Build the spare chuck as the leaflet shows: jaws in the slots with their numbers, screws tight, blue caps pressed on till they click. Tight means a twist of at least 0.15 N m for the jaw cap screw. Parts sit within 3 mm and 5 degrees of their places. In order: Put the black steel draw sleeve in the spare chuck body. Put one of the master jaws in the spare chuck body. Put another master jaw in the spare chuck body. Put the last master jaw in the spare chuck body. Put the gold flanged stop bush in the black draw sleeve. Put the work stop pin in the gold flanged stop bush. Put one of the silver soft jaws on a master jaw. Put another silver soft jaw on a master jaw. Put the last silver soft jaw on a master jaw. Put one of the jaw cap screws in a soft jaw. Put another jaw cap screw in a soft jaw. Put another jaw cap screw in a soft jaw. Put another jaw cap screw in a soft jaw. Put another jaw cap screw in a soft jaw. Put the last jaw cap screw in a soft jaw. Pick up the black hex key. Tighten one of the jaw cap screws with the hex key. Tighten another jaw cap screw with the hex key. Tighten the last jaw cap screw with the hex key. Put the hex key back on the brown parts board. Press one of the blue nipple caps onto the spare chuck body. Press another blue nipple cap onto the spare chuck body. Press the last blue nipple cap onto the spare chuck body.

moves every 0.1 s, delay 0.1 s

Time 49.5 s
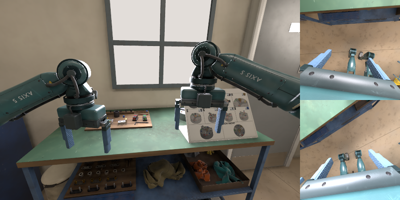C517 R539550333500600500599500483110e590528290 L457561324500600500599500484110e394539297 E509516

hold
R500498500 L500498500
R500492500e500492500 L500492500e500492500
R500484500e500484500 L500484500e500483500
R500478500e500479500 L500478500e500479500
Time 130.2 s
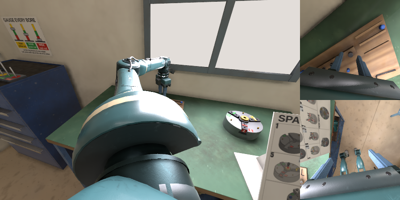C534 R615543228500600500517500401110e591521165 L523608422500600500545500411042e481543360 E580534

hold
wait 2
L499505498500500500491
L498511497
L499515498
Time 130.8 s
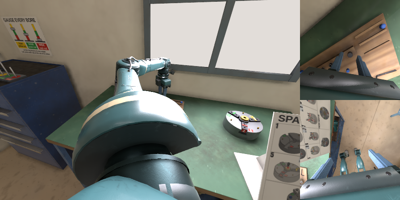C534 R615543228500600500517500401110e591521166 L523610421500600500545500411032e480543360 E580534

L500514499
L500509500
hold
hold
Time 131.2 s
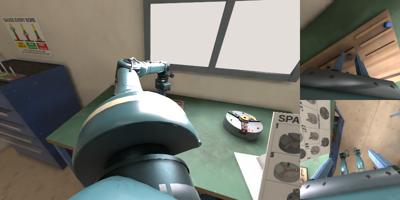C534 R615543228500600500517500401110e591521166 L523614421500600500545500411033e481543360 E580534

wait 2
L500499500500500500477
hold
L500500500
hold
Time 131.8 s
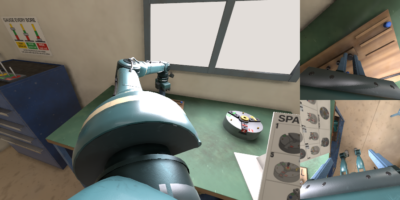C534 R615543228500600500517500401110e591521166 L523614421500600500545500411017e481543360 E580534

L500499500
L500493500
L501483500
L503469498
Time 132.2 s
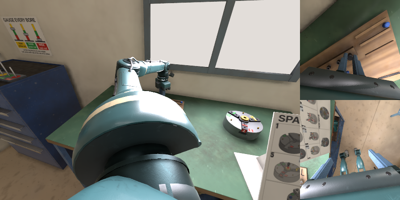C534 R615543228500600500517500401110e591521165 L523610421500600500545500411017e480543360 E580534

L508459494500501500500
L522466482499503500500
L537480471499505500500
L545492465500507501500
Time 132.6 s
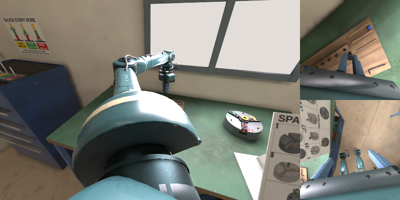C534 R615543228500600500517500401110e591521166 L532596414500600500542500409017e479542360 E580534

L547497464500507500500
L547499463500507500500
L547499463499507500500
L547499464499507500500
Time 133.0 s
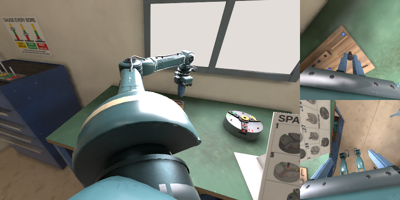C534 R615543228500600500517500401110e591521166 L553595398499600500532500405017e487543361 E580534

L547498464500507500500e529503504
Re500499499 L547498464500507500500e532500501
L547498463499507500500
L547498464499506499500
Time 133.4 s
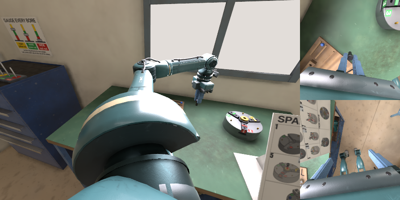C534 R615543228500600500517500401110e591521165 L574595382499600500521500402017e501545362 E580534

L547499464500506500500
L546499464500507500500
L547498464500507500500
L547498465500507499500
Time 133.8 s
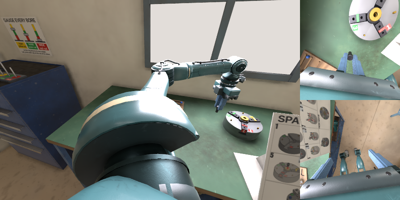C534 R615543228500600500517500401110e591521165 L594595365499600500511500401017e520546359 E580534

L546498464500507499500e544496484
L544498466500506500500
L540498469500506500500
L529499477
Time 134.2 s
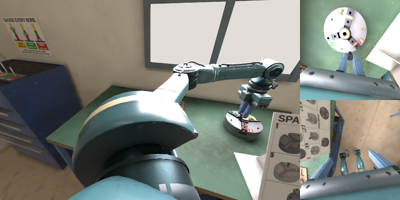C534 R615543228500600500517500401110e591521165 L613594350498600500502500400017e539545350 E580534

L518499487500502499500
L508499494
hold
L500500500
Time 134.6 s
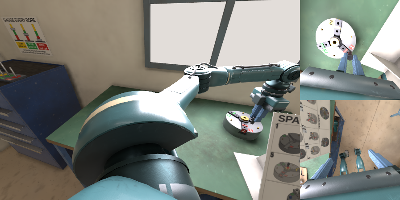C534 R615543228500600500517500401110e591521165 L618593346499600500500500400017e543545347 E580534

hold
B501499501
B508495508
B521489521
B534482535
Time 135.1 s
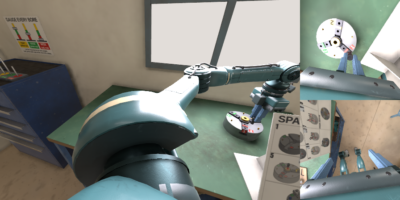C534 R615542228500600500517500401110e592521165 L618593347500600500500500400017e544545347 E580534

B543477544
B548475548
B546476546
B538480539
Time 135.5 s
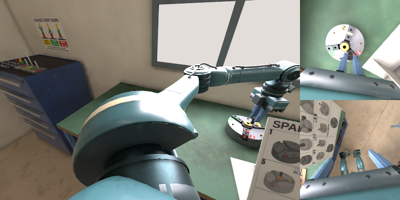C534 R615543228500600500517500401110e590521166 L618593347499600500500500400017e543545347 E580534

B526486527
B512493513
hold
L499499500
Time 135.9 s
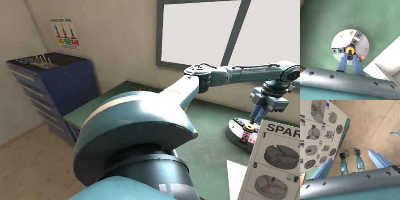C534 R615543228500600500517500401110e591521166 L618593347499600499500499400017e543545347 E580534

hold
hold
hold
hold
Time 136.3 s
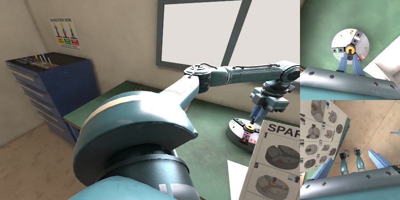C534 R615543228500600500517500401110e591521165 L618593347499600500500500400017e543545347 E580534

L501502499
L501504499501501500500
L501505499
L500505500
hold
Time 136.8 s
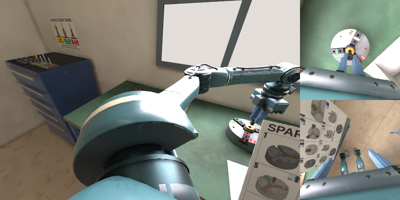C534 R615543228500600500517500401110e591521165 L618595346499600500499500400017e543546347 E580534

L500501500
hold
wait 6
L499500500
hold
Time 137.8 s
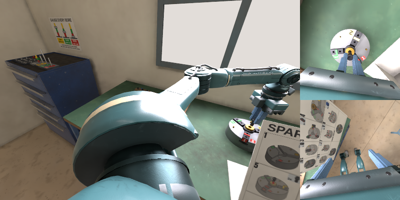C534 R615543228500600500517500401110e591521165 L618596346499600500499500400017e543546347 E580534

hold
hold
L499502501499500500500
L499504501
L499505500
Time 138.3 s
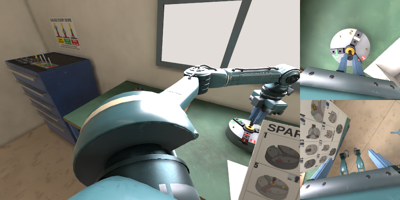C534 R615543228500600500517500401110e591521165 L618597346499600499499499400017e543546347 E580534

L499506500
L500509500500500499500
L500511500
L500516500
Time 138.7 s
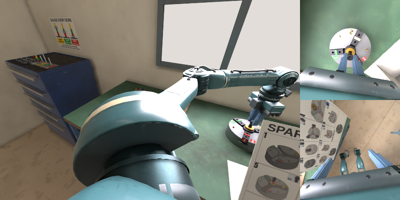C534 R615543228500600500517500401110e591521166 L619599347501600500499500400017e543547348 E580534

L500521500
L498522500
L497515501
L498504501
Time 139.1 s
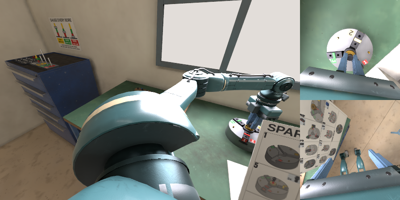C534 R615543228500600500517500401110e591521165 L618604346501600499499499400017e542549347 E580534

hold
hold
L498496501
L498490501
L499483501
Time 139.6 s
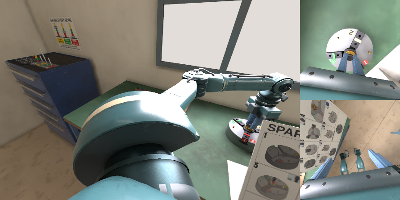C534 R615543228500600500517500401110e591521165 L618603346501600499499499400017e542549347 E580534

L499480501
L498484501500500501500
L499491500
L501496500
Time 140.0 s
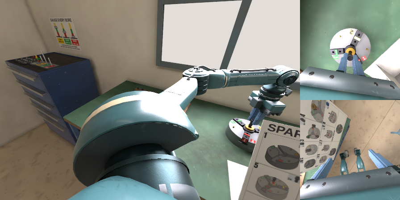C534 R615543228500600500517500401110e591521165 L618597346500600499499499400017e542547347 E580534

L501498499
hold
hold
hold
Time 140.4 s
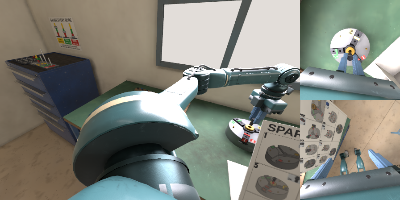C534 R615543228500600500517500401110e591521165 L618596346500600499499499400017e542546347 E580534

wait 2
L500502500500500495500
L500504500500500491500
L499506500
L500507500
